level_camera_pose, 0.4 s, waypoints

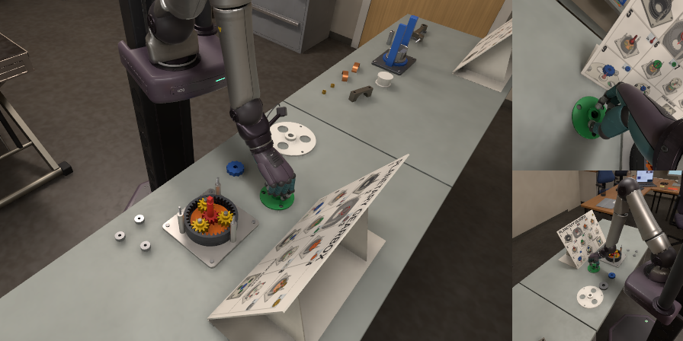R 103 716 632, 0 100 0, 72 0 -70, 14, tips 15 26 124, 15 67 125, 7 44 65, -9 41 58, -21 40 52. Base. Camera 1518, 5 71 70, 100 -7 0
R526679408500600500572500430014t500500500i500500500m500500500r500500500l500500500 B500500500

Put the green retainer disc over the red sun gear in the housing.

R522665406500600500561500421000t501515496i502486496m500501498r499501499l500502498
